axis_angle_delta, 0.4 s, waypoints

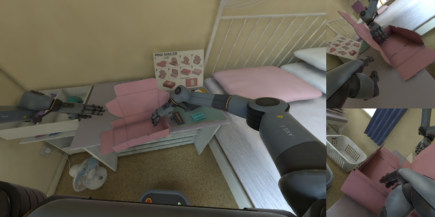R 530 25 795, -2 4 -100, -37 93 5, 96, tips 17 -13 122, 29 106 123, 6 107 125, -18 107 121. L 477 469 852, 3 -7 -100, -40 91 -8, 49, tips 28 -82 93, 33 -143 96, 6 -153 102, -22 -144 97. Base. Head 3 48. Camera 129 4 1364, 67 3 -74, 5 -100 0

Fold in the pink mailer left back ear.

right position: -0.1 0.2 -0.4; rotation: -0.96 -0.26 0.02 1.1; thumb: 0.0 0.0 0.0; index: 0.0 -0.1 0.0; middle: 0.0 0.0 0.0; ring: 0.0 0.0 0.0
left position: 2.0 -1.0 -4.1; rotation: 0.41 0.15 -0.90 8.9; thumb: 0.0 0.0 0.0; index: 0.0 0.0 0.0; middle: 0.0 0.1 0.1; ring: 0.0 0.1 0.0
base: 0.0 0.0 0.0
head: 0.2 0.0
